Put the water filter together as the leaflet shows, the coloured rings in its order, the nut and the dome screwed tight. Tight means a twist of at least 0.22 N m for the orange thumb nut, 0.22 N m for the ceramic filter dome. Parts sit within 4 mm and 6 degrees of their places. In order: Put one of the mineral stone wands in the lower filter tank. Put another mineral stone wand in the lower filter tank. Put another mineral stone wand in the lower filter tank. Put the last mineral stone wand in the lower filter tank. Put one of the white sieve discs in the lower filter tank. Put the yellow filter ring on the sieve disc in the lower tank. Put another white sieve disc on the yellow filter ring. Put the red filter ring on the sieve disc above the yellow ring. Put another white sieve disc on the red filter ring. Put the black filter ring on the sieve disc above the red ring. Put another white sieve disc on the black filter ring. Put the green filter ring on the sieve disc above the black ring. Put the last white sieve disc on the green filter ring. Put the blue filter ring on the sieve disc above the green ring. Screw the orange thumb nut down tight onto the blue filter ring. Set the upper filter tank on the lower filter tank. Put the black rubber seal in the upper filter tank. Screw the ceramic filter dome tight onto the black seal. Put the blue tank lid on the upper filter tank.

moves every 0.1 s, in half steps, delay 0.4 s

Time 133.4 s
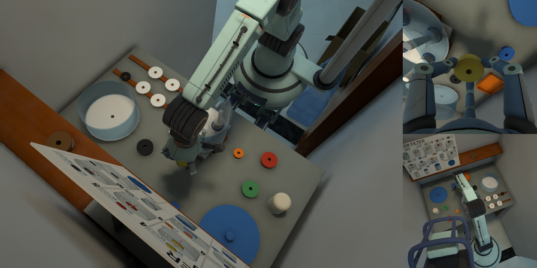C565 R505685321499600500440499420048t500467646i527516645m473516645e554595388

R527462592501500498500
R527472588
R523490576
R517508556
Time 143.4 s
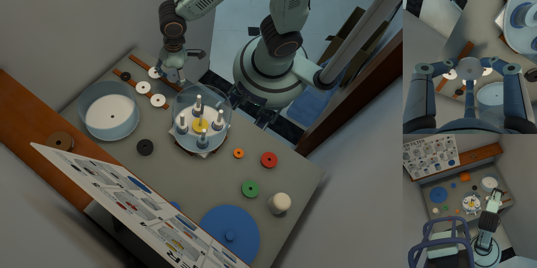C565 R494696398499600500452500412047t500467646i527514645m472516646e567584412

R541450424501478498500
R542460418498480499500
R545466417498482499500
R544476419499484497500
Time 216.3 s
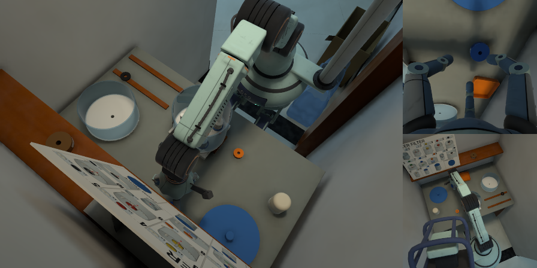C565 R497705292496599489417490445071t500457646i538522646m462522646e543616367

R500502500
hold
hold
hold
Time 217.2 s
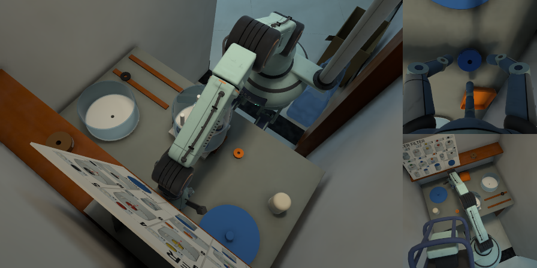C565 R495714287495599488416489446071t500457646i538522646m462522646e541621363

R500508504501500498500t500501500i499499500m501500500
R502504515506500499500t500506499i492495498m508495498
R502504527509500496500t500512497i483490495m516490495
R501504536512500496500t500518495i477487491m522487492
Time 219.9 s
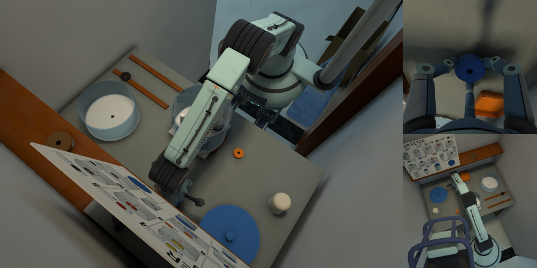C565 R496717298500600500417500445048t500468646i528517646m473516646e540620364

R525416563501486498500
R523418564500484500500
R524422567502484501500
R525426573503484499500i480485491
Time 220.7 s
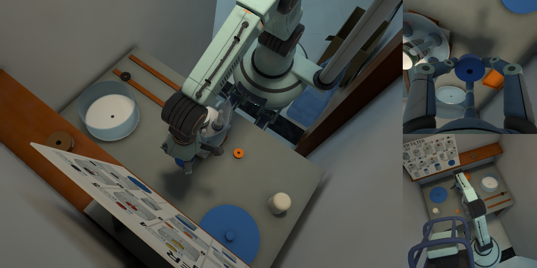C565 R505683322499600499429499429048t500468646i528517646m473516646e555594389

R526462590501490498500
R527470585501492498500
R521490568503494499500
R516508550
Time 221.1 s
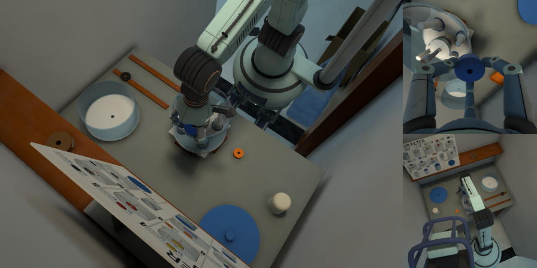C565 R511671341499600499437499423048t500468646i528516646m473516646e566585405

R507522526
R503526511
R501518503
R500508500
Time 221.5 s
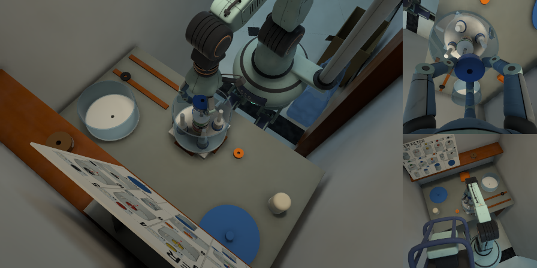C565 R516669356500600499440499420048t500468646i528516646m473516646e575582416

Ri480485490m519487491
hold
hold
R500502500
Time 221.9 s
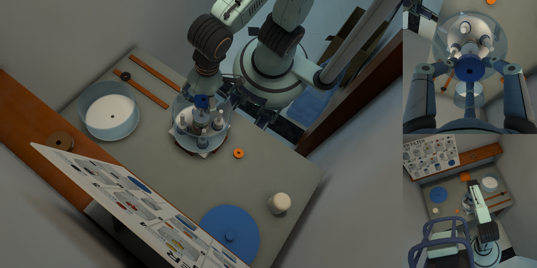C565 R516672358500600500440500420048t500468646i528516646m473516646e575582416

R497506501
R497510501
R500510500
R500510500i481485491
R500508500
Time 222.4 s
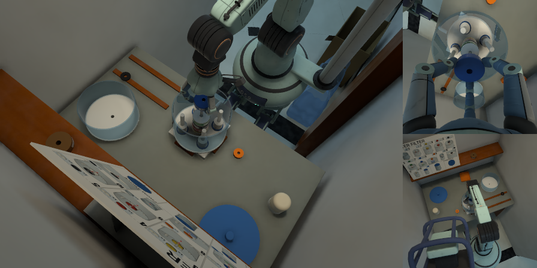C565 R516673358500600500440500420048t500467646i528516646m473515646e575582415

R500508500
R500508500
R500508500
hold
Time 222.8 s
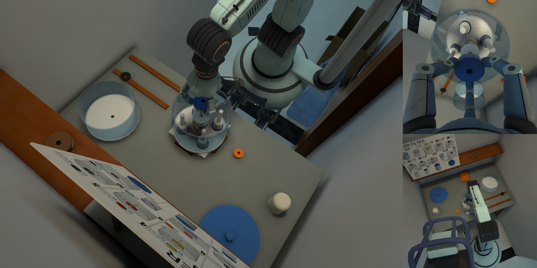C565 R516675358500600500440500420048t500467646i528516646m473515646e574582415

hold
Ri481485491m518487492
hold
R500510500
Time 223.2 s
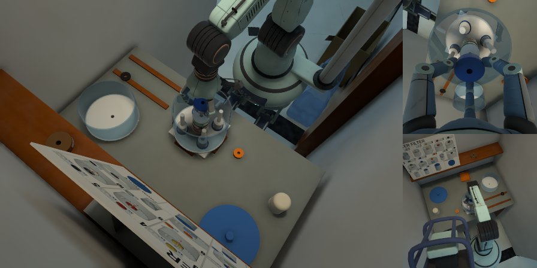C565 R516677358500600500440500420048t500467646i528515646m473515646e574582414

R500528500
R500546500
R500552500
R500552500
R501542498
R503528499t500510497i490492496m509493496
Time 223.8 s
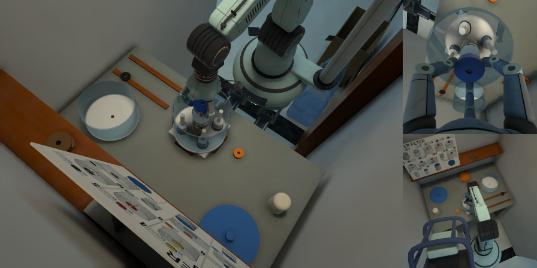C565 R516681358500600500440500420048t500467646i528515646m473515646e572583413

Rt500501500i499500500m501500500
R502502501t500498500i502501500m498501500
Rt500496500i504502500m497502500
R502498501t500494500i505502500m495503500
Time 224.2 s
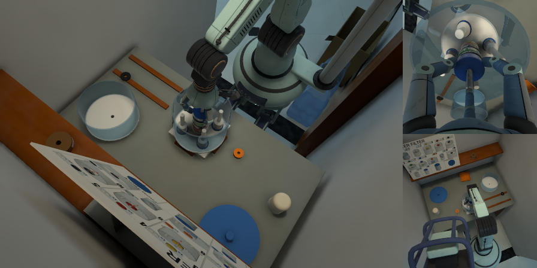C565 R516691357500600500440500420048t500467646i528515646m473515646e569584410

Ri505503500m494503500
Rt500498500i503502500m496502500
Ri501501500
hold
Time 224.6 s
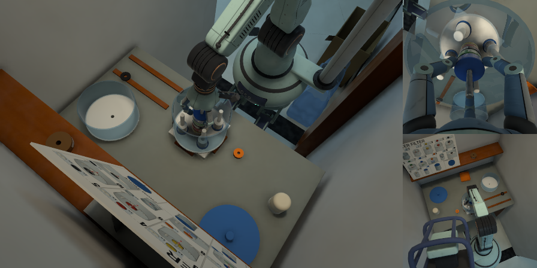C565 R517692358500600500440500420055t500464646i531517646m470517646e569584410

R500488500
R500468500
R502448501
R502432501
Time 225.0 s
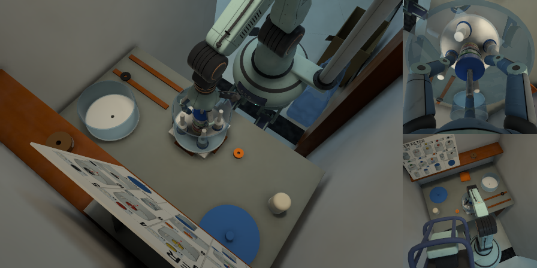C565 R517692358500600500440500420063t500460647i534519646m466519646e569584410

R503430495500498500500
R510444488500494500500
R527466477501486498500t500502500i497499500m503499500
R548488461501478498500t500507498i491495498m509495498
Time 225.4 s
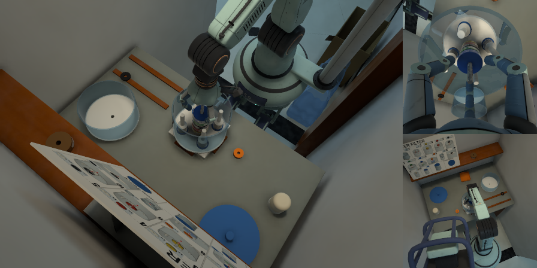C565 R517681358500600500440500420063t500460647i534519646m466519646e573583414

R561506448500472500500t500502500i497499500m502499500
R572518441500468500500t500508499i490494498m509495498
R574528442500464500500t500500501i499499501m501500501
R569538446498464499500t500507499i491495498m509495498
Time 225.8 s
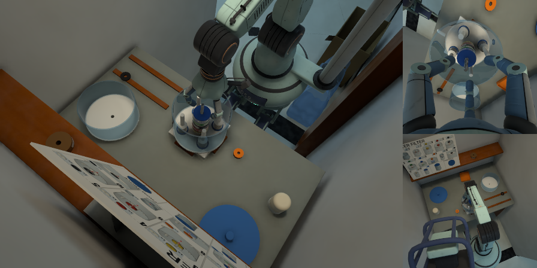C565 R523673353500600500448500415057t500463646i532518646m468518646e575582416

R560552457499464497500t500498501i504502502m497502502
R551570471499464497500i504503501
R542586482498466499500t500497501
R536596492498468499500
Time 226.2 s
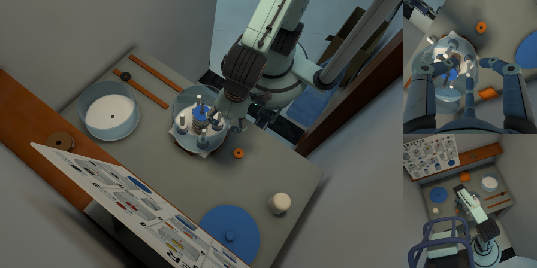C565 R538679341499600501472500404045t500467646i525515646m474515645e572583413

R527594498498474499500
R519588503498482499500
R514572504498492499500
R509552501
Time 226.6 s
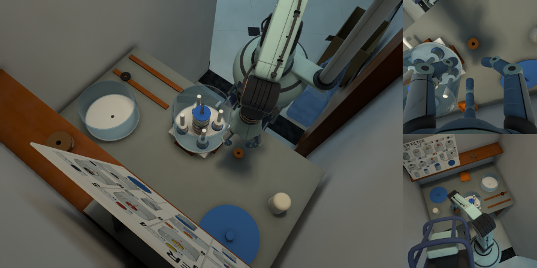C565 R547696336499600501497501400051t500466647i529517647m471517647e569585404

R503530499
R500512500
hold
R500500500500498500500
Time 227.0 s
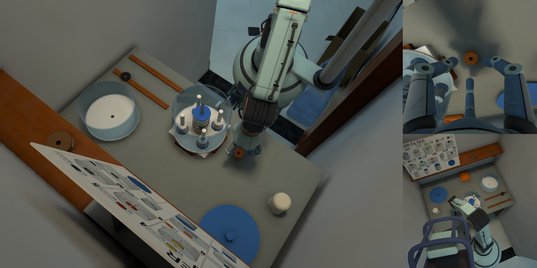C565 R551712336500600500505500400052t500466647i529517647m471517647e567588396

hold
R501500498500500500500
hold
R500500500
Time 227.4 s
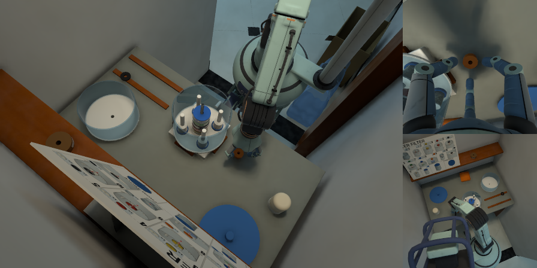C565 R551714336500600500505500400052t500466647i529517647m471517647e566589395

hold
R500510500
R501526498
R501536498t500503499i497498499m504498499
R498534499t500506499i493495498m508495498
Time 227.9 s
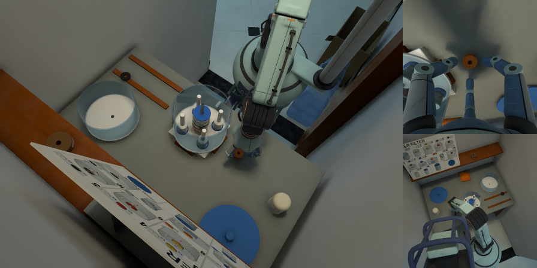C565 R551714336500600500505500400052t500466647i529517647m471517647e566589395

R499524502t500502499i498498499m503498499
Rt500499501i501500501m498501501
R500502500i503502501m496502501
hold
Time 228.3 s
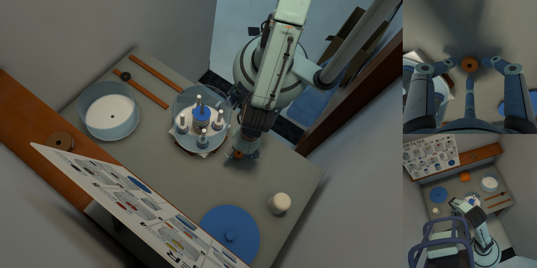C565 R551719336500600500505500400049t500467646i528517646m472516647e565591390

Rt500511500i490495500m510494500
Rt500513500i490494500
Ri490494500
Rt500504498i496497498m505497498
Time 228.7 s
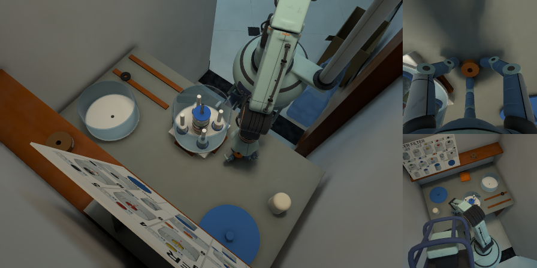C565 R551721336500600500505500400047t500468647i527516646m473516647e564591389

Rt500509495i489494494m512493493
Rt500514493i483490490m518490490
Rt500515493i482490490m518490490
hold
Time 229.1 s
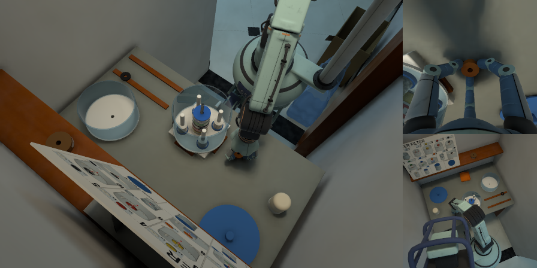C565 R551721336500600500505500400031t500477648i521512647m479512648e565591389

hold
R500480500500498500500
R500456500500494500500m518489490
R501432506500486500500
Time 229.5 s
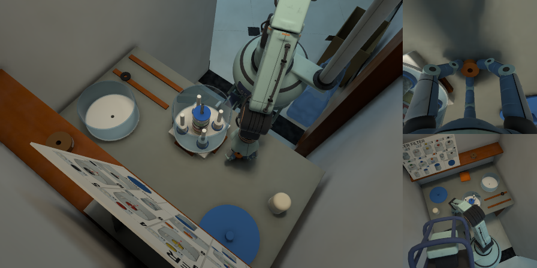C565 R551721336500600500505500400029t500478646i520511646m481511646e564591389

R502414508500476500500
R501406510500470500500
R500408512501468498500
R494414513503466499500
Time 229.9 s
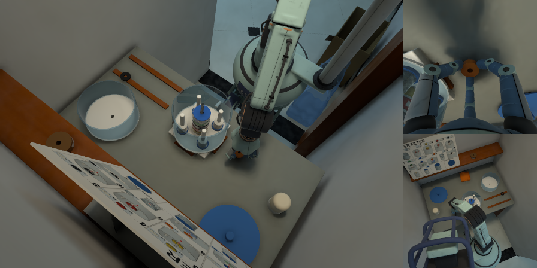C565 R551715336500600500509500400029t500478646i520512646m481511646e567588396

R486418515502464501500
R475428517500464500500
R465434523500464500500
R452444527502464501500
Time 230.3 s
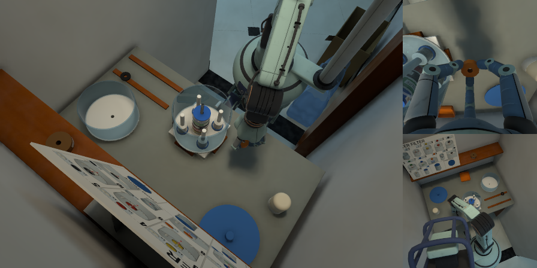C565 R551695338500600499531499405029t500478646i520511646m481511646e571584410

R438452532502464501500
R427456537502466501500
R421458540502468501500
R421464540502472501500
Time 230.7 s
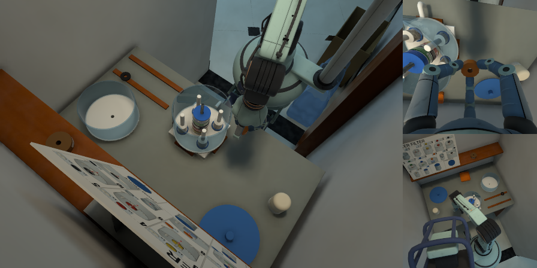C565 R544680343500600499555499417029t500478646i520511646m481511646e574582418

R426476536502478501500
R439494530502486501500
R456510522502494501500
R475522513
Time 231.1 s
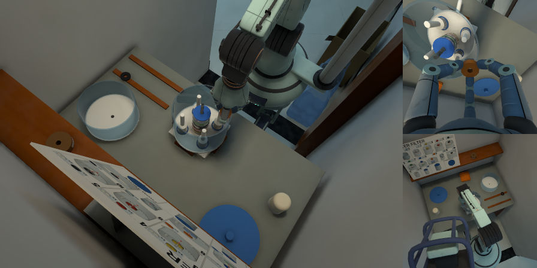C565 R529670351500600499574499433029t500478646i520511646m481511646e577582419

R491526504
R497520501
hold
hold
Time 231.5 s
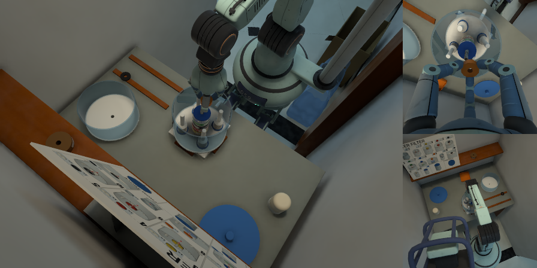C565 R517669357501600500580499440029t500478646i520511646m481511646e575582416

hold
hold
R501502503
R501506503
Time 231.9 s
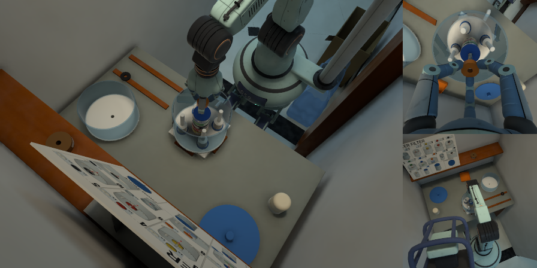C565 R517673357500600500580500440029t500478646i520511646m481511646e575582415

R502510501
R500512500
R500512500
R500510500
R500510500
R499512502
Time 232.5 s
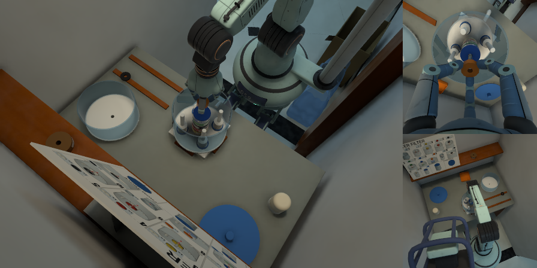C565 R517674358500600500580500440029t500478646i520511646m481511646e574582415

R499512502
R500510500
R500510500
R500512500
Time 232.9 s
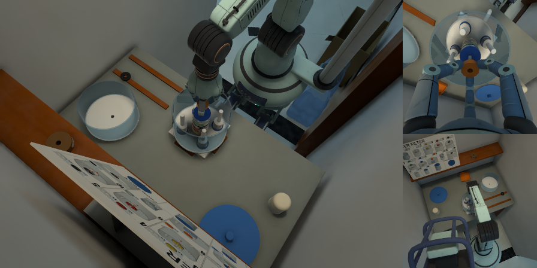C565 R517677358500600500580500440029t500478646i520511646m481511646e574582415

R500512500
R500510500
R500510500
R500512500
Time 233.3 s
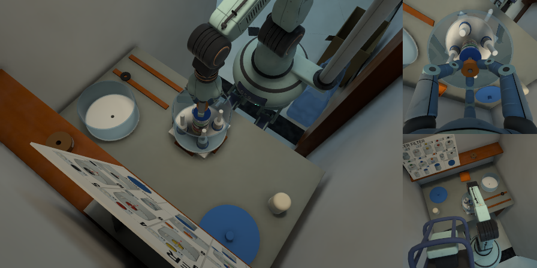C565 R517679358500600500580500440029t500478646i520511646m481511646e573583414

R500512500
R500510500
R500510500
R500512500
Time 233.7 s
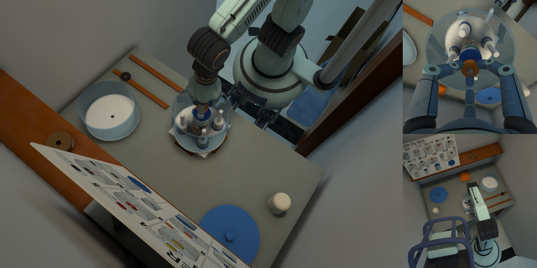C565 R517681358500600500580500440029t500478646i520511646m481511646e573583413

R500512500
R500510500
R500510500
R502508501
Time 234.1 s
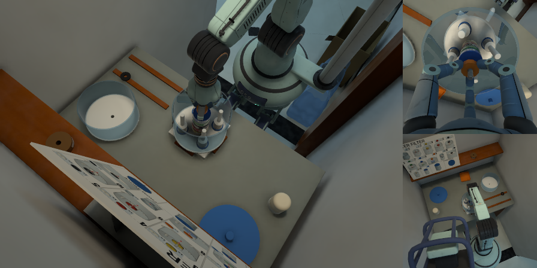C565 R517684358500600500580500440029t500478646i520511646m481511646e572583412

R500506500
R500506500
R500500500
hold
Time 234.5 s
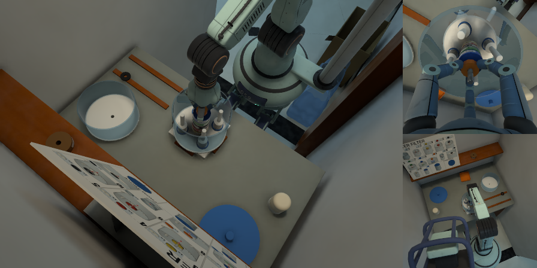C565 R517686358500600500580500440029t500478646i520512646m481511646e571583412

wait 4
R499500502500542500500
R499500502500586500500t500521489i474486484m526485483
R500500500500604500500t500526485i468483478m531481477
R500500500500604500500i467483478m532480477
